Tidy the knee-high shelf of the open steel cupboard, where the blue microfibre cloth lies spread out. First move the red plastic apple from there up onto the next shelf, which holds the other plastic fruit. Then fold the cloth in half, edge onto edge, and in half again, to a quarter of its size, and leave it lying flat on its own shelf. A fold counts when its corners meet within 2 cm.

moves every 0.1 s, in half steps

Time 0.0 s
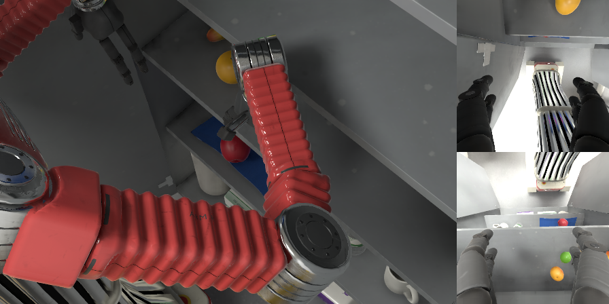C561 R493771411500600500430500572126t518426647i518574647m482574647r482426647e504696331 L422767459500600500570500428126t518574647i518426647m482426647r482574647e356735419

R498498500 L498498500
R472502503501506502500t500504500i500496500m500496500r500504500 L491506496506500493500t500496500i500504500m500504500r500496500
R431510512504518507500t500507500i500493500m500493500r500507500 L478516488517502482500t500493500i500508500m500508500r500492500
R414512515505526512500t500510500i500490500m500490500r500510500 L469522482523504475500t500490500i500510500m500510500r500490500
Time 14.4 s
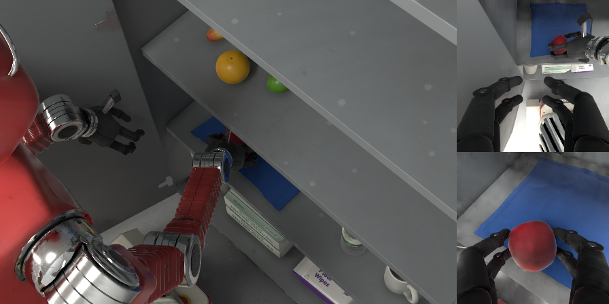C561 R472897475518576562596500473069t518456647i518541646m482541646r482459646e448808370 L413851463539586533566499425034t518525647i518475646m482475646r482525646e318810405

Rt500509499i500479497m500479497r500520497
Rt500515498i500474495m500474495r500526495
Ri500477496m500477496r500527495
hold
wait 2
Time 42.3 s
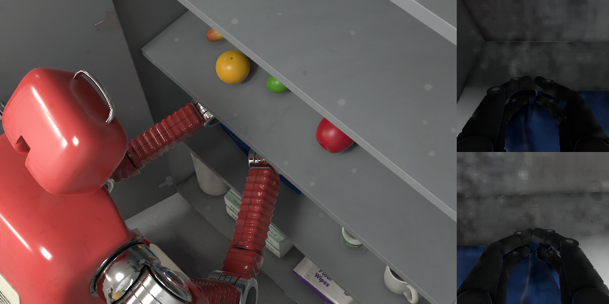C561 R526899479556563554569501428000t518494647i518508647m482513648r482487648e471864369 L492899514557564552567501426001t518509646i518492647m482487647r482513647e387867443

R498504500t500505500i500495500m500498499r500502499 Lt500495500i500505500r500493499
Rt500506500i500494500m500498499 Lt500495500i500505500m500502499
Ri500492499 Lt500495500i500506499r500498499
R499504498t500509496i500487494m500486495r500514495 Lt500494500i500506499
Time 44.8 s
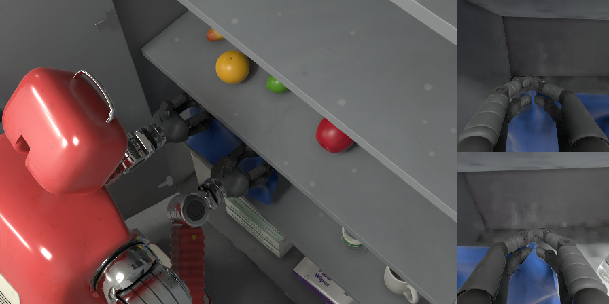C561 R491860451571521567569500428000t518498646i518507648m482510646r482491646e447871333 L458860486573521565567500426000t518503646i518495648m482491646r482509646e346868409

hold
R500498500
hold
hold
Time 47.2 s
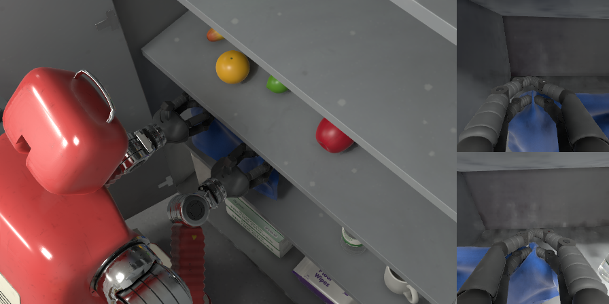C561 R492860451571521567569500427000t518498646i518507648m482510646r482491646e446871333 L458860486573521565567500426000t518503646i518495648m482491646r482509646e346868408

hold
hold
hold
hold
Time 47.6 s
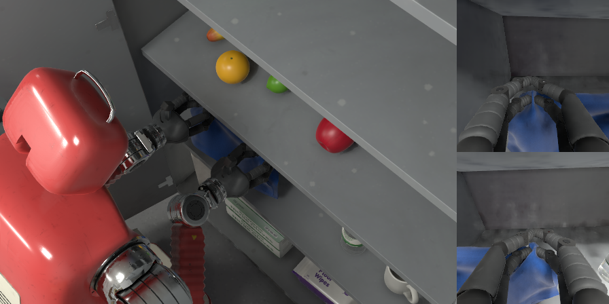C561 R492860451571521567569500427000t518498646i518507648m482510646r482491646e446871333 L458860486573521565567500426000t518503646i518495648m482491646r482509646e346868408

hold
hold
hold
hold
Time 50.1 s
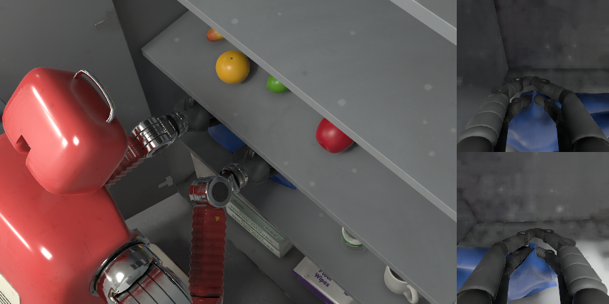C561 R502869461569532565569500427000t518498646i518507648m482510646r482491646e455871345 L468870496570533563567500426000t518503646i518495648m482491646r482509646e358872422

R542548539486500513500 L540548539488500516500e547502549
R538548536486500515500 L538548538486500515500e546500547
R538546536486500515500 L536548536486500513500e548496547
R535544534486500513500 L535544534488500514500e543494542
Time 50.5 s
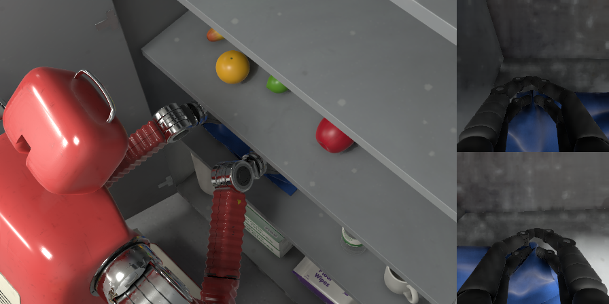C561 R512883471564548561569500428000t518498646i518507648m482510646r482491646e462870355 L478883505565548559567500426000t518503646i518495648m482491646r482509646e369872432

R531540531489500512500 L531542533488500514500e542492539
R530538528491500510500 L528538530489500512500e539492535
R527532525491500510500 L525532525492500508500e534492529
R523528522492500508500 L525528523494500509500e532492529
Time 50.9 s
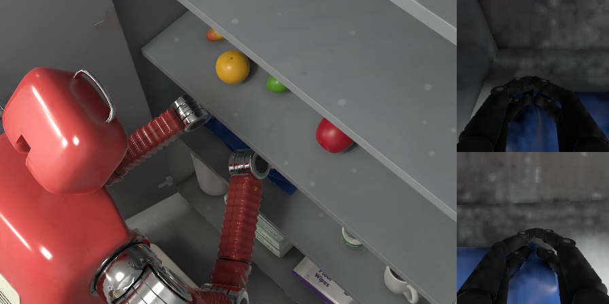C561 R518892477560557557569500427000t518498646i518507648m482510646r482491646e467867364 L484892512561558555567500426000t518503646i518495648m482491646r482509646e377870440

R523528522492500508500 L523528522494500509500
R522526520492498508500 L521526522494500507500
R514514512 L511514513495500505500
hold
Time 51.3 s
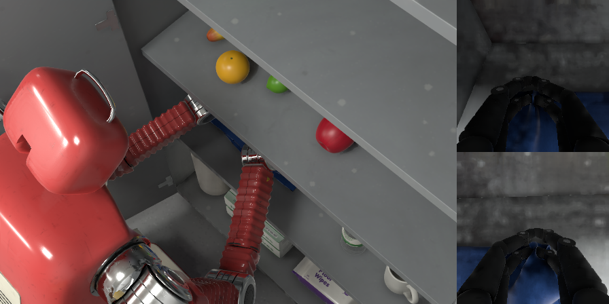C561 R523898481556563554569500428000t518498646i518507648m482510646r482491646e470864370 L489898516557563552567500426000t518503646i518495648m482491646r482509646e383868445

hold
hold
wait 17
R500504500 L500504500
R500510500t501532475i500452458m500453463 L500512500i500548458m500545464r500454463
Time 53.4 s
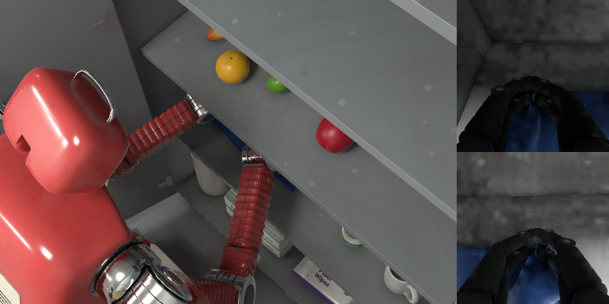C561 R523898481556563554569500428000t518498646i518507648m482510646r482491646e470864370 L488899516557563552567500426000t518503646i518495648m482491646r482509646e384868445

R500508498t501521485i500464473m500465476r500534477 L498510501t500479484i500536472m500534476r500465476
R501502494t500495497i500494493m500493494r500506495 Lt500503496i500506492m500507494r500492494
R503502495t500478500i500518499m500515500r500484500 L495504503t500520501i500482499m500486500r500514500
R505502495t500476501i500522500m500520500r500480500 L493502504t500521501i500478500m500482500r500517500
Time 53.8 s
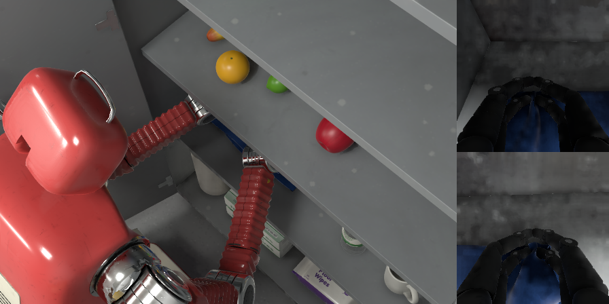C561 R523899481556562554569500428000t518491645i518506645m482511645r482488645e469864369 L488900516558563552567500426000t518509644i518494644m482489645r482512645e383868445

R505500495m500522501r500479501 L493502504t500517502m500480501r500518501
R503498495m500518501r500483501 L495502503m500483501r500516501
R501500494m500514501r500488501 L495502503m500487501r500512501
R501500494 L495500503r500510501
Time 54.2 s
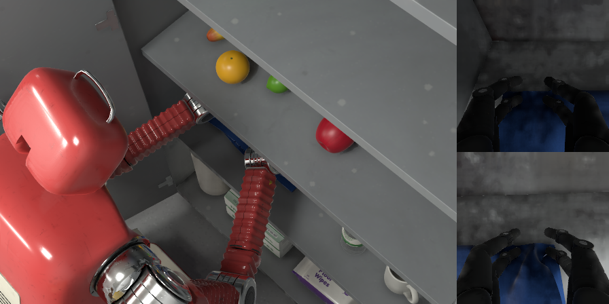C561 R524899480556563554569500428039t519472647i518527647m482531646r482470646e470865368 L487900517557563552567500426036t518526646i518474646m482473645r482527646e383868445

R503498497i500501500 L495500503m500492502r500508501
R503500497m500504501 L495502503r500506501
R503500497m500501501r500498501 L495502505m500494502
R501498494m500499501r500500501 L495502505m500495502r500503502
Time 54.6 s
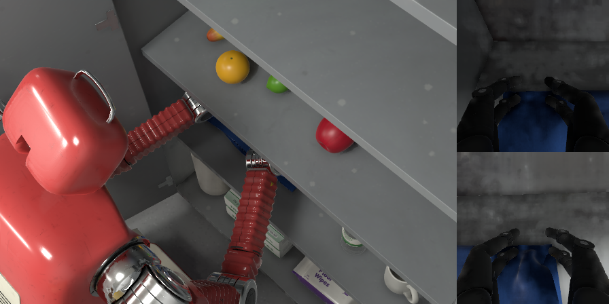C561 R525899479556563554569500428040t519472647i518528647m482536647r482466646e470865368 L487900518557563552567500426036t518526646i518474646m482471646r482530646e382868446

R503498495m500497500r500502501 L495502505m500496502r500502502
Rm500495500r500503500 L493502502r500500501
Rm500494500r500505500 L495502503m500496502r500500501
R500496498m500495500r500505500 L496498501m500497501r500499500
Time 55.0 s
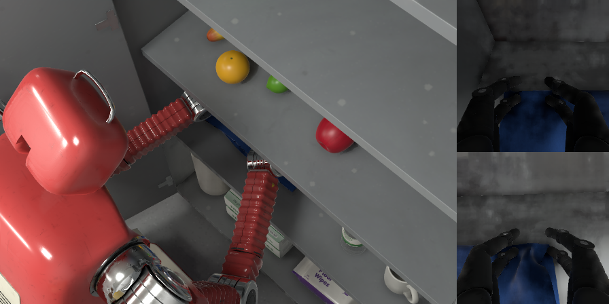C561 R525899478556563554569500428040t519472647i518528647m482532647r482467647e471865367 L486899518558563552567500426036t518526646i518474646m482472647r482530647e382868446

R497480495r500506500 L494484499m500497501r500498500
R494462492r500505500e506500493 L493466496
R488450489e504500491 L488450489502500499500m500499500r500498500
R484446483502500499500r500501500e498504485 L482446481m500503499r500497499
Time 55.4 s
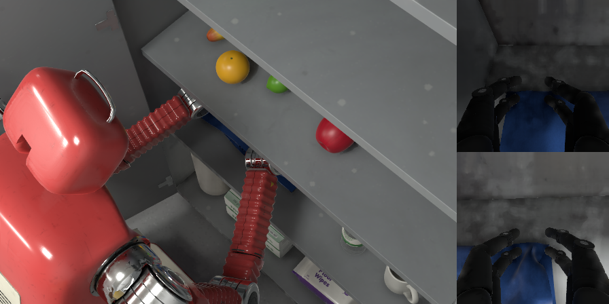C561 R524893477556563554569500428040t519472647i518528647m482529647r482472647e471865366 L484894517557563552567500426036t518526646i518474646m482469648r482528647e381868445

R468452471503500497500e486510472 L469452469503500497500m500504499e468508482
R457458458503502495500e477516459 L457458458503500495500m500504499e454512470
R449460450505502495500e471518451 L451460450505500495500e448514460
R449462448505500495500e470516449 L449462448505500495500e449510456
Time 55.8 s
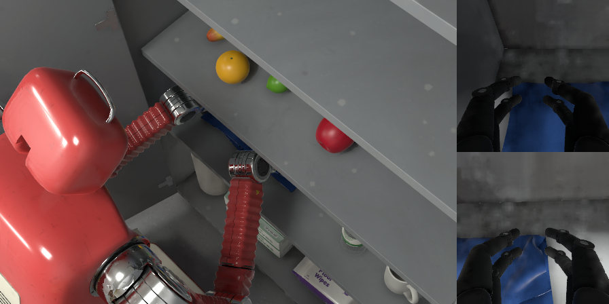C561 R516884468558559555569500427040t519472647i518528647m482529647r482472647e467868357 L476884509559560554567500426036t518526646i518474646m482473647r482526646e372871439

R447464449505500495500e468514449 L447462448505500495500e446508453
R450466452505500495500e469510453 L450464452505500495500e449504456
R470478470503500497500e480506472 L470478472503500497500e469502474
Re494502490
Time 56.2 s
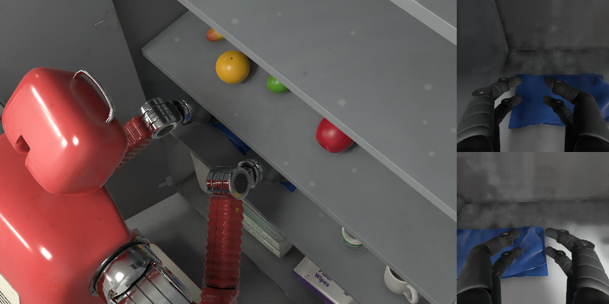C561 R506878459560556558569501428040t519472647i518528647m482529647r482472647e461870348 L466878500561556556567500426036t518526646i518474646m482474647r482526646e362872431

hold
hold
hold
hold
R509512490500496498500t500501500i500499500m500499500r500502500 L542506488500508502500i500501500m500502500r500499500
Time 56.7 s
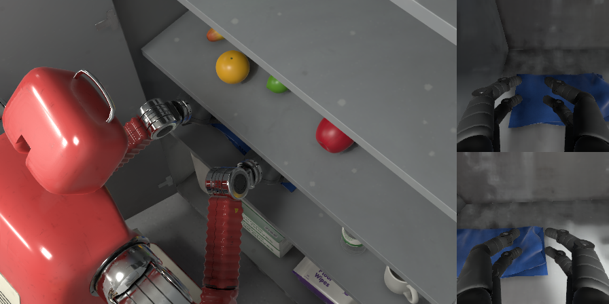C561 R506878459560556558569500428040t519472647i518528647m482529647r482472647e461870348 L466878500561556556567500426036t518526646i518474646m482474647r482526646e362872431

R520528478500492498500t500506499i500492498m500491498r500509498 L584514478497518505500t500496499i500506499m500507498r500494499
R527538474500490500500t500502500i500499500m500498500r500502500 L599516473496520507500t500499500i500501500m500501500r500499500e565494535
R524534477500490500500t500504499i500495499m500495499r500506499 L598516473497520505500t500497499i500504499m500504499r500496499e565490537
R521532483502490499500t500500501i500501501m500501501r500497501 L598516473495522505500t500501501i500498501m500497501r500502501
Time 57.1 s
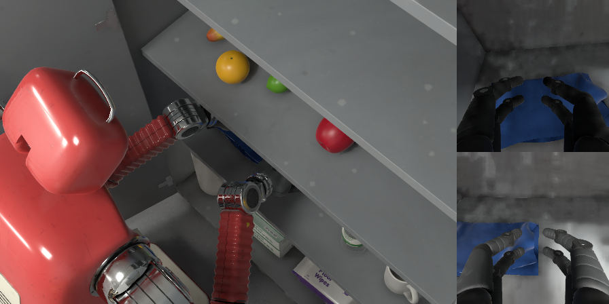C561 R511885455556555561574500432033t519475646i518524646m482524646r482477646e466870339 L486882494566560546556501417031t518524646i518477646m482477646r482523646e375870437

R517530488r500498500 L598516473494522507500
R515528491500496500500t500499500 L598514473496520507500
R513526491500496500500e517494484 L598516473497520505500m500499500
R509522496500496500500 L591520475497520503500
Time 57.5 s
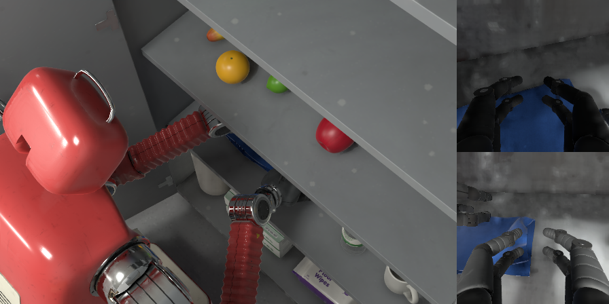C561 R514892453554555564576500436033t519475647i518525647m482525647r482475647e468869335 L508886488569565534543501410034t518525647i518475647m482475647r482525647e392866443

R506516501 L575524482497516503500
R503514503 L553528487497510503500
R503514503 L533532490
R504514501 L520532495e513492505
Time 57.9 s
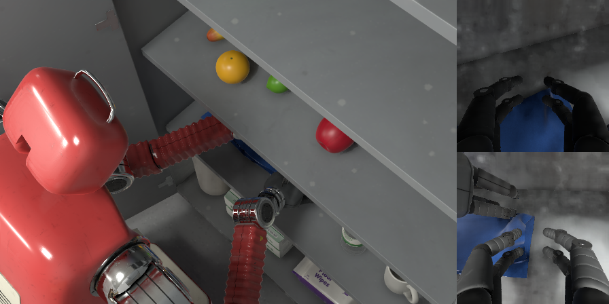C561 R515895453553555565577500436034t519475646i518525647m482525647r482475646e469868335 L520892485569567527536501407034t518525647i518475647m482475646r482525647e401861445

R504512501 L515528498
R501514502 L513528499
R501512502 L513526497
R501506502 L509514498
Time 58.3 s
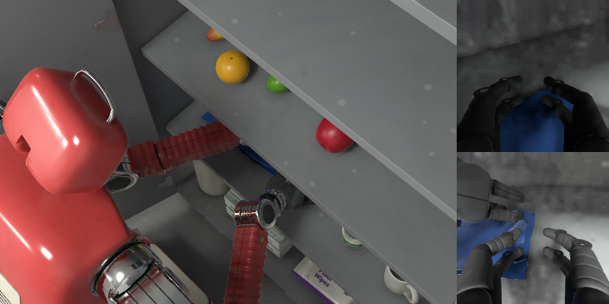C561 R516899454553555565577500436034t519475646i518525647m482525647r482475646e468869335 L524900485570567527536500407034t518525647i518475647m482475646r482524646e404859446

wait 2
Lr500503501
Rr500499501 L498504501
L498506501
R499500498 Lr500504501
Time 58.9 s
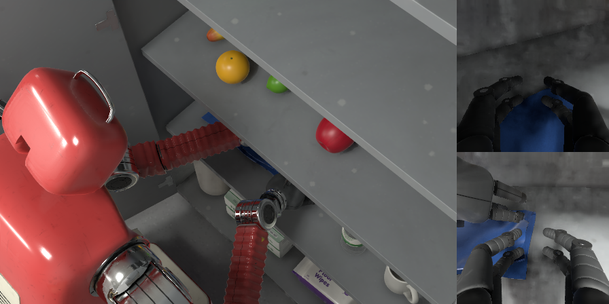C561 R516899454553554565577500436034t519475646i518525647m482525647r482476647e468869336 L524900484570566527536500407034t518525647i518475647m482475646r482523646e405859446

R494500492r500498501
R489500487
R486500482 L498506500r500505502
R486500482r500499500
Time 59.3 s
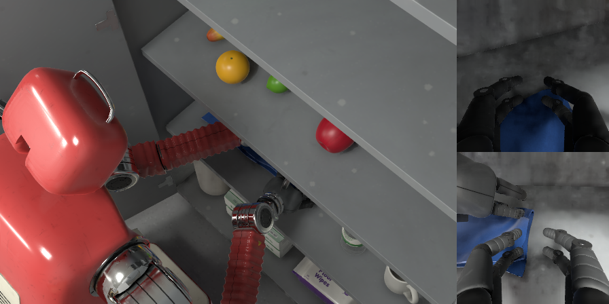C561 R514899451553554565577500436034t519475646i518525647m482525647r482474647e467869333 L524900484570566527536500407034t518525647i518475647m482475646r482524646e405859446

R484502482e495498480
R484502482 Lr500505502
R484500482r500500499 Lr500506502
R486500482
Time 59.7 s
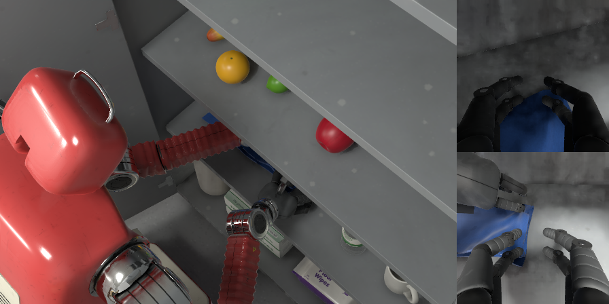C561 R511899448553554565577500436034t519475646i518525647m482525647r482474647e465869330 L524900484570566527536500407034t518525647i518475647m482475646r482524646e405859446

R491502487r500501499 Lr500506503
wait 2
L498508501r500506502
R500500498 L500508500
R509500490r500502500 L506508491
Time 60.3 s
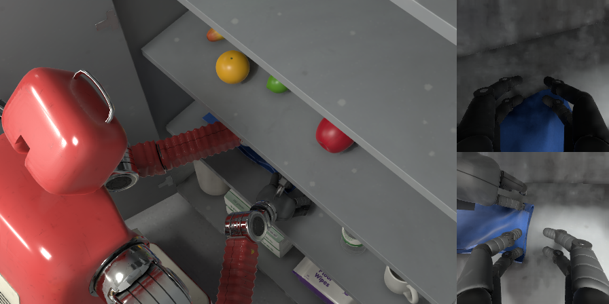C561 R511899447553554565577500436034t519475646i518525647m482525647r482474646e464869328 L525900484570566526536500407034t518525647i518475647m482475646r482525647e405859446

R519500482 L515508483
R524500479 L520508476
R524502479 L520508476
R526502480r500502500e523490481 L518508476r500506501
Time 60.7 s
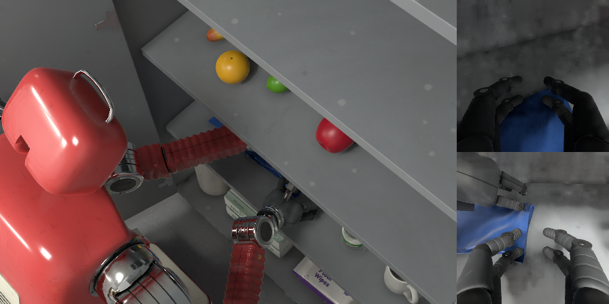C561 R515899443553554565577501436034t519475646i518525647m482525647r482474647e467867325 L529900480570566527536500407034t518525647i518475647m482475646r482525647e408857443

R526500480 L518508478e515492500
R516500487r500503500 L512508486e509494506
R505498495 L503504495e500498506
R501476496 L496482499e493502511
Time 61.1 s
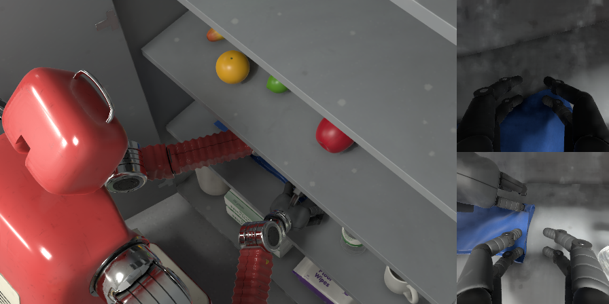C561 R519899441553554565577501436034t519475646i518525647m482525647r482475647e470866322 L531900477570566527536500407034t518525647i518475647m482475646r482525646e410856444

R501452496 L489460503e487506511
R498438501r500501500 L471446509502496499500e472516503
R494442507r500499500 L449450514503492497500r500497499e456526495
R490448514r500498500 L426466523503486497500r500495499e438534491
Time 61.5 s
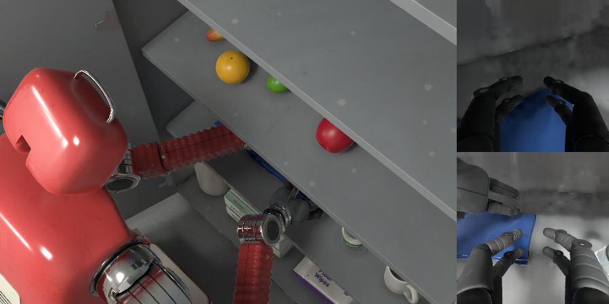C561 R518889441553555565577500436034t519475646i518525647m482525647r482477647e473865323 L525891479569566530539501408034t518525647i518475647m482475646r482530648e404859445

R487450519 L413476526503484495500
R485452519498500501500 L409480527503484495500
R487454517 L409480527503484495500
R491470512 L407480526503484495500
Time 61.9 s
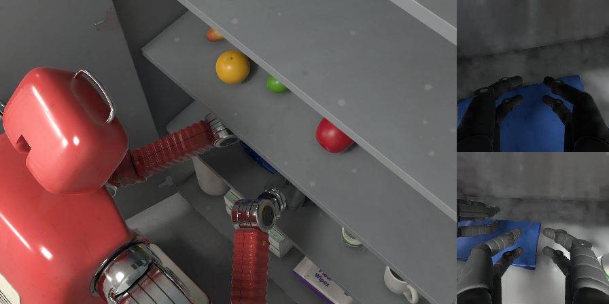C561 R515879445553556564577500436034t519475646i518525647m482525647r482475647e474866329 L506886485568562539549501413034t518525647i518475647m482475646r482526647e389867441

L407482526503484495500
L406482528503482495500
L409480527503482495500
L409480527505484495500
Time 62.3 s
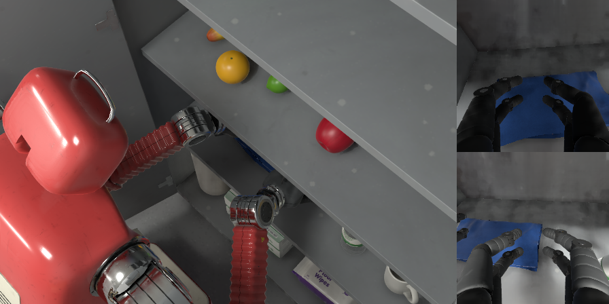C561 R515878446553556564577500436034t519475646i518525647m482525647r482475647e474866330 L488883491566559547558500419034t518525647i518475647m482475646r482526647e374871436

L407482526505484495500
L409482527503484497500
L413482526503484497500e441502481
L447486515503490497500e461500490
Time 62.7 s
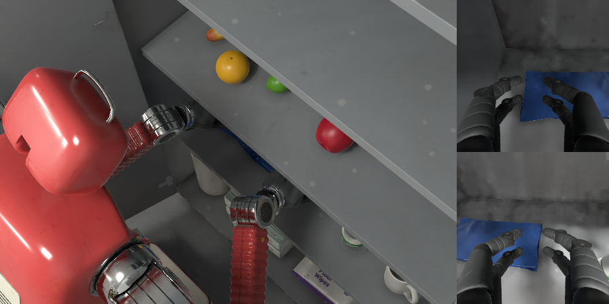C561 R515878446553556564577500436034t519475646i518525647m482525647r482475647e474866330 L466878498561555557568500427034t518525647i518475647m482475646r482526647e360872431

L482494506
L498498500500498500500
hold
hold
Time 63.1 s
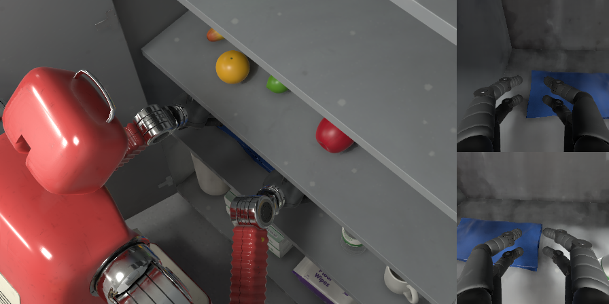C561 R515878446553556564577500436034t519475646i518525647m482525647r482475647e474866329 L464878498560555558570500428034t518525647i518475647m482475646r482526647e358872430

L500498500
hold
R487500517500502502500e497504520 L483500485498498501500
R466506551497502503500e483512558 L451506459494496507500
R452510577495502503500e472516586 L426514440491494510500
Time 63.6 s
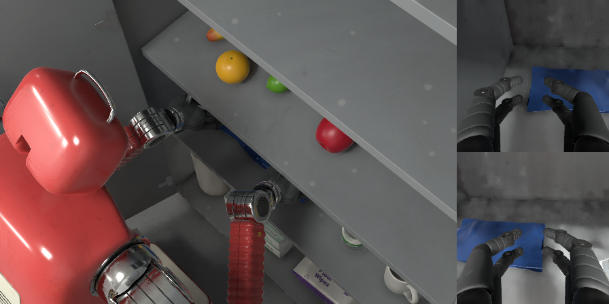C561 R512879451553557563577500436034t519475646i518525647m482525647r482475647e473867335 L459879495558557558571500429034t518525647i518475647m482475646r482526647e355872426

R448510584495500503500e468512593 L420518434489494512500
R448512582495500505500e467506591 L421524437489496512500
R447512581495502505500e467500589 L422530439489500512500
R448512582495502505500e468494585 L423538446489502512500
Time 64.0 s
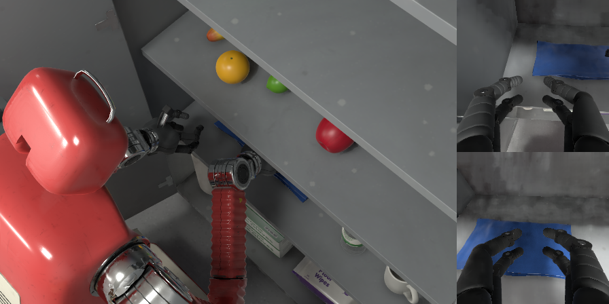C561 R502882467552561561576500435034t519475646i518525647m482525647r482475647e466869355 L444884482552565555572501431034t518525647i518475647m482475646r482526647e340868414

R450514582e469488581 L424542448487504511500
R450516584497500503500e470484579 L424546448487506511500
R450518582e470482577 L424546448489506512500
R453520581e471478575 L442536459491504510500
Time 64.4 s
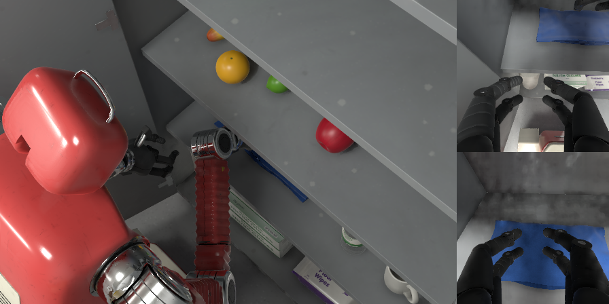C561 R490886487551564558575500434034t519475646i518525647m482525647r482475647e459865373 L425895469547575546570500428034t518525647i518475647m482475646r482526647e323860408

R455522579e472474571 L474514481
R459524572e478472564 L495502497
R464528561e496472557
R475528541e509476539
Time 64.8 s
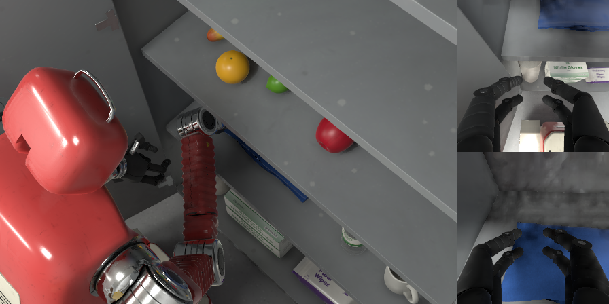C561 R482892503551564558575500434034t519475646i518525647m482525647r482475647e455859387 L421898467546577545569500428034t518525647i518475647m482475646r482526647e320858407

R485528525e504484526
R490526516e502488517
R490526514e510488517
R493518511e513490514
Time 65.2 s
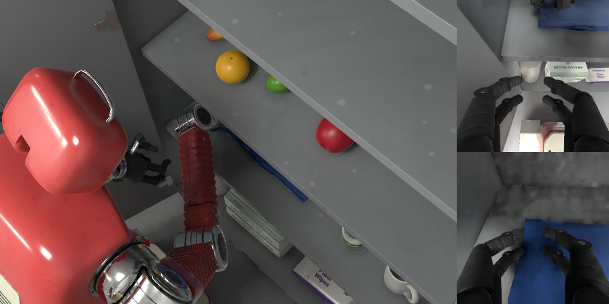C561 R479899508551563558575500434034t519475646i518525647m482525647r482475647e456856392 L421898467546577545569501428034t518525647i518475647m482475646r482526647e320858407

hold
R498502500
Rm500499499
hold
R500502498t500503500i500496500m500495500r500503500
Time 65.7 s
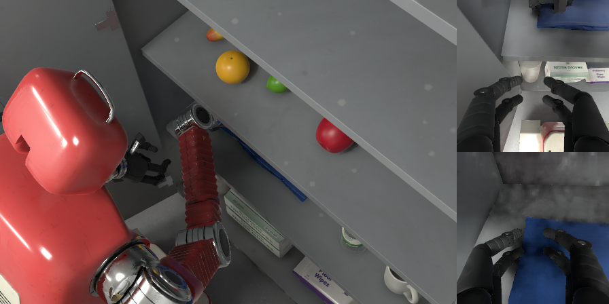C561 R479900509551563558576500435033t519475646i518525647m482526646r482475646e457855393 L421898467546577545569501428034t518525647i518475647m482475646r482526647e320858407

R503500497t500504500i500495500r500505500
R503500495t500504500i500495500
R503502495t500504500i500495500m500495500r500505500
R505502495t500504500i500495500m500494500r500505500
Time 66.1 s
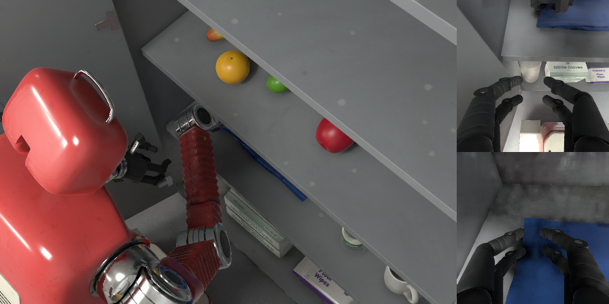C561 R479900508551563558576500435024t519480646i518520647m482522647r482480647e458856392 L421898467546577545569501428034t518525647i518475647m482475646r482526647e320858407

R505502495t500504500i500495500m500494500r500505500
R505502495t500504500i500495500m500494500r500505500
R503502495t500504500i500495500m500494500r500505500
R504502493t500504501i500495500m500494500r500505500
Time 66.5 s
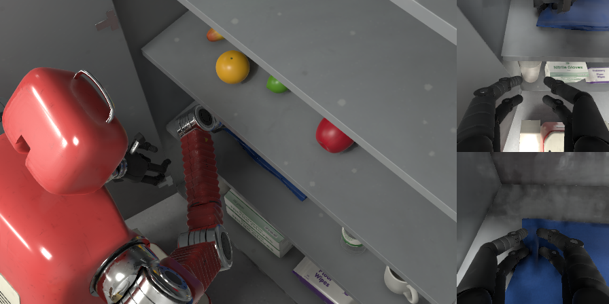C561 R480900507551563558576500435012t519485646i518513647m482517647r482485647e458856392 L421898467546577545569501428034t518525647i518475647m482475646r482526647e320858407

R506502493t500504501i500495500m500494500r500505500
R505502495t500505500i500495500m500493499r500506500
R503502495t500506500i500495500m500494500r500506500
R503502495t500506499i500495499m500494499r500507499
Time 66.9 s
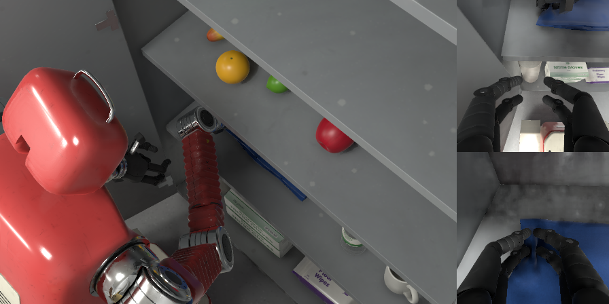C561 R481899507551563559576500435000t519491647i518508647m482513648r482487648e459857391 L421898467546577545569501428034t518525647i518475647m482475646r482526647e320858407

Rt500505500i500494500m500493500r500508499
Rt500505500i500495500m500493499r500504498
Rt500505500i500494500m500497499r500504498
Rt500507499i500494499m500498498
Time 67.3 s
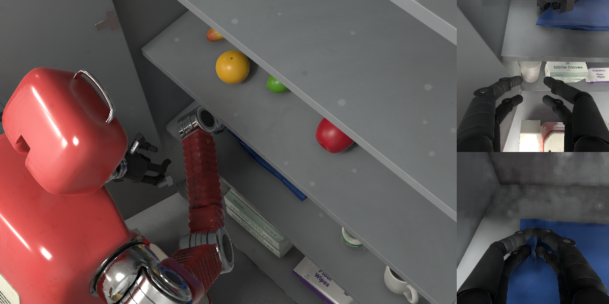C561 R481899507551563559576500435000t519494648i518506649m482511648r482487648e459857390 L421898467546577545569501428034t518525647i518475647m482475646r482526647e320858407

Rt500511494i500484492m500483492r500519492
Rt500522486i500467479m500466481r500536480
Rt500533476i500454461m500453465r500548464
Rt500535474i500452457m500451461r500550459
R503496495m500452461
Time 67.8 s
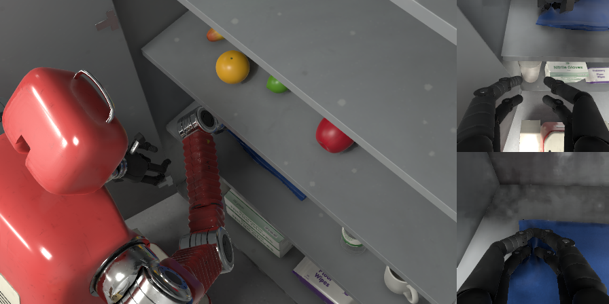C561 R481899507551563559576500435000t519496646i518505648m482508646r482491647e459857391 L421898467546577545569501428034t518525647i518475647m482475646r482526647e320858407

R515476483r500549460
R526456469t500533475
R540446456e537514460
R548450450e544514455
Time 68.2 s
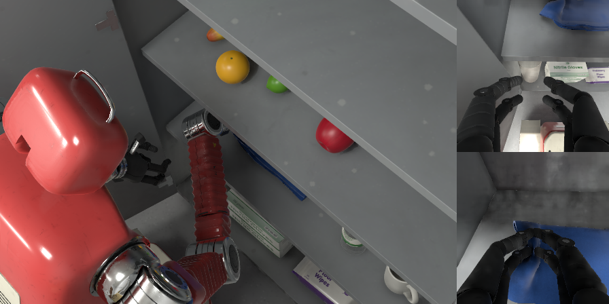C561 R486892501550564558576500435000t519497646i518505648m482508646r482491647e464859385 L421898467546577544569500428034t518525647i518475647m482475646r482526647e320858407

R553454443e543514451
R556460440e540512448
R561468437e541510444
R559482437e539508444
